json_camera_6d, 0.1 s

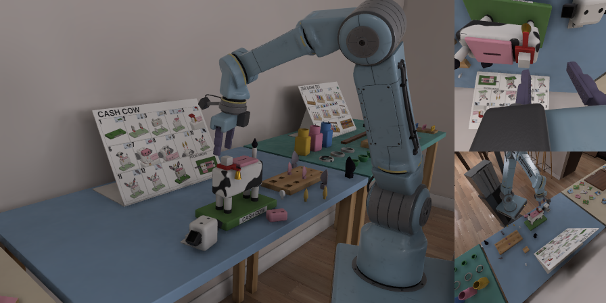R 0 -19 983, -14 92 36, -42 28 -87, 54. Base. Camera 461, 2 -96 -27
{"arm": {"position": [0.000, -0.019, 0.983], "rotation": [0.899, 0.268, -0.348, -0.417, 0.275, -0.866], "gripper": 0.054}, "base": [0.000, 0.000, 0.000]}

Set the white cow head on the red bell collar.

{"arm": {"position": [-0.016, -0.015, 0.960], "rotation": [0.983, 0.149, -0.105, -0.148, 0.321, -0.935], "gripper": 0.060}, "base": [0.000, 0.000, 0.000]}
